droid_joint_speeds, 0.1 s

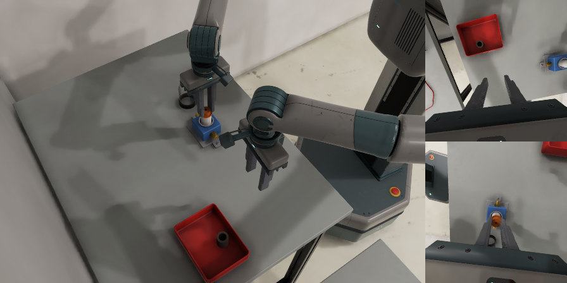R joints 98 17 -99 73 -81 86 139, 712 -79 111, 0 0 -100, 99 11 0, 24. L joints 106 30 -103 76 -75 89 46, 711 214 179, -1 0 -100, 3 -100 0, 48. Torso joints 684. Camera 1019 608 1041, -24 -51 -82, -90 44 0

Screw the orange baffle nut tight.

[-0.01, 0.03, 0.01, 0.02, 0.02, -0.04, 0.38, 0.89, 0.00, 0.00, 0.00, 0.00, 0.00, 0.00, 0.00, 0.63, 0.000]
